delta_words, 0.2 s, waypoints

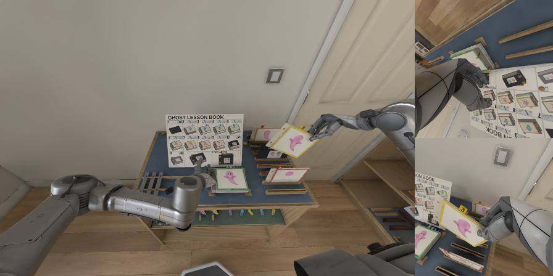R 437 382 437, -44 90 -1, -2 0 100, 0, tips 17 41 134, 25 57 136, 6 57 135, -11 55 131. L -16 503 386, -2 11 99, -57 -82 8, 36, tips 14 -24 134, 26 -76 135, 7 -77 136, -11 -43 71. Base. Head -12 41. Camera 1464, 0 66 75, 100 0 0

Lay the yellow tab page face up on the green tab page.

R left 6 up 10 away 1 tipnear 1 tipleft 3t500524490i497485494m499495497r500496498 L left 1 up 4 away 1 tipaway 6 cw 5 tipleft 6t501500500r500500500 B500500500
